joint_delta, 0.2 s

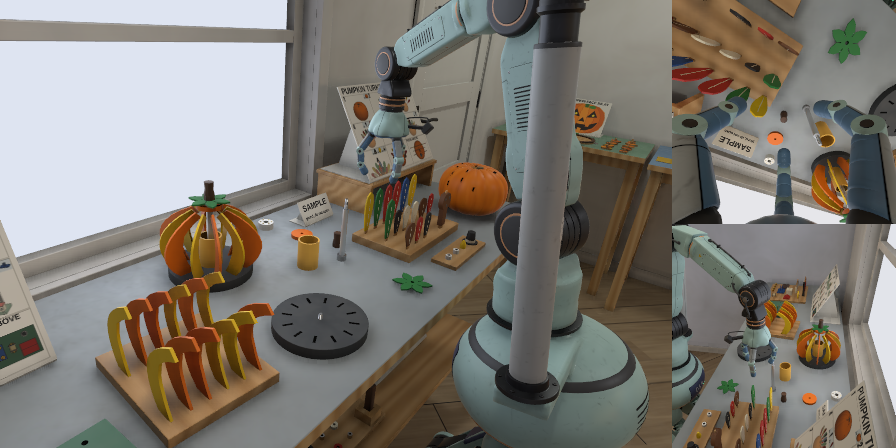R joints 21 3 107 3 61 -111, 379 -141 220, 0 -1 -100, 2 100 -1, 82, tips 0 -55 147, 40 23 147, -40 23 147. Torso joints 260. Base. Camera -187 856 564, 53 -75 -40, -80 -60 8

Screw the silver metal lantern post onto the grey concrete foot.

R426515497496485590481t500509500i489494500m511494500 B500500500
